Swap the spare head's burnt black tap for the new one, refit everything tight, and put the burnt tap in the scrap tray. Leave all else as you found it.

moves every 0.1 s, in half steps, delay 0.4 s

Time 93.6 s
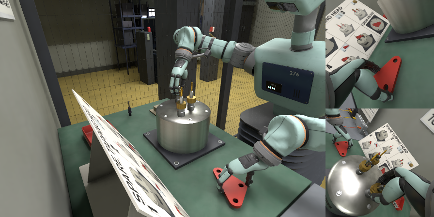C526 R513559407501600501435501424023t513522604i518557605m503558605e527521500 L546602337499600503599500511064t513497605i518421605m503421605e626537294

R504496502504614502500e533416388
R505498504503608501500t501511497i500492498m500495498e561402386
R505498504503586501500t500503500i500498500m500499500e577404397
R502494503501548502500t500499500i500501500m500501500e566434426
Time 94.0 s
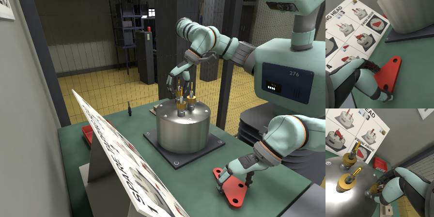C526 R513559407502600499400502504023t513522604i518557605m503557605e527508484 L546602337499600503599500511064t513497605i518421605m503421605e626537294

R502494503501478502500t499498500m500501500
R502498503500414500500t499498500i499501500m500501500
R501498504500388500500t500497500i500501500m500502500
R501496504498384501500t500496500i500503500m500504500
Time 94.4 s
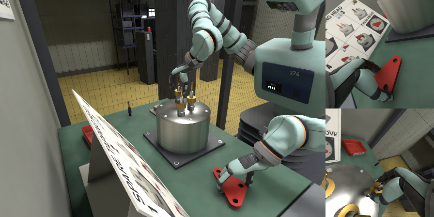C526 R513559407501600500426501567025t514521604i518559605m503558605e539488462 L546602337499600503599500511064t513497605i518421605m503421605e626536294

R502496503497382499500m500503500
R502498503499382498500i500501500m500502500
R501498502500382500500
R501498502497384499500t499499500
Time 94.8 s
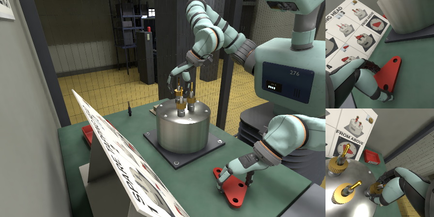C526 R513559407501600501401501511030t513518604i518561605m503560606e537489473 L546602337499600503599500511064t513497605i518421605m503421605e626536294

R499496503497384499500i500501500
R499496503497384499500i500501500
R500498500498384497500
R501498497498382497500
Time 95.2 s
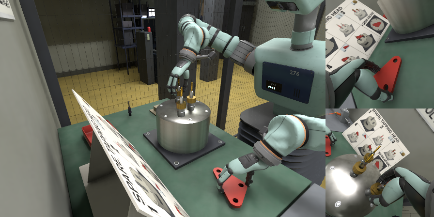C526 R514559407500600502430502429034t513516604i518563605m503563606e532505496 L546602337499600503599500511064t513497605i518421605m503421605e626536294

R501498497498382497500e464536440
R503496498501388497500t500503500i500497500m500496500
R508494497501412497500t500505500i500495500m500494500e466556424
R508496497501440497500i500495500e469592436 Lt503467495m499511500
